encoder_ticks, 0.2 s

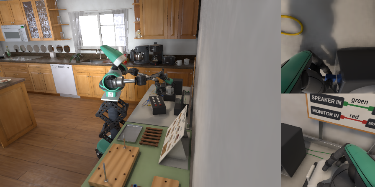R joints 101 8 -97 68 62 -51 96, 656 114 188, 11 49 -86, 97 -22 0, 45, tips 16 12 125, 20 52 124, 4 91 126, -13 84 121, -28 67 109. L joints 70 54 -81 84 117 -49 130, 571 148 46, 41 -90 -16, 23 -7 97, 0, tips 10 -38 122, 16 -58 126, 7 -45 63, -10 -43 56, -22 -41 51. Torso joints 253. Base. Camera 411 -1849 899, -5 92 -38, 100 4 -3
3195,2145,941,2817,2752,1464,3135,45,16,12,125,20,52,124,4,91,126,-13,84,121,-28,67,109,2840,2668,1129,3001,3379,1492,3525,0,10,-38,122,16,-58,126,7,-45,63,-10,-43,56,-22,-41,51,253,0,0,2048

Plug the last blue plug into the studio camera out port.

3191,2139,939,2808,2753,1467,3132,30,15,21,124,20,50,123,4,84,125,-13,81,121,-28,67,109,2845,2649,1130,2978,3380,1487,3524,0,17,-58,115,20,-33,115,7,-45,63,-10,-42,56,-21,-41,51,253,0,0,2048
